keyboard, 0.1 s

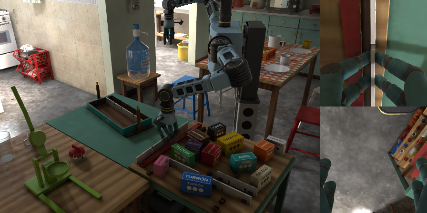R 48 474 1900, 0 100 0, -16 0 -99, 112, tips 19 -66 131, 19 66 131, -19 66 131, -19 -66 131. L 19 736 1153, 0 100 0, -78 0 63, 0, tips 19 6 130, 19 -8 131, -19 -8 130, -19 6 130. Base. Camera 779, -1 45 89, 100 2 0

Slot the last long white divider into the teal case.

L> a3 r13 w3 e2
